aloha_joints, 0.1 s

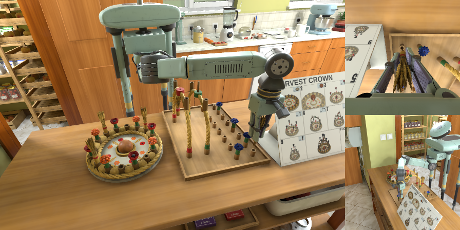R joints 7 110 -91 72 -71 95 66, 744 306 113, 0 0 -100, 0 -100 0, 17. Torso joints 617. Base. Camera 1172 -81 522, -82 17 -54, 23 97 -4
[0.125, 1.917, -1.593, 1.262, -1.231, 1.651, 1.149, 0.14, 0.617, 0.000, 0.000, 0.000]

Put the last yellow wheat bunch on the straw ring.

[0.130, 1.946, -1.573, 1.242, -1.210, 1.684, 1.143, 0.06, 0.617, 0.000, 0.000, 0.000]
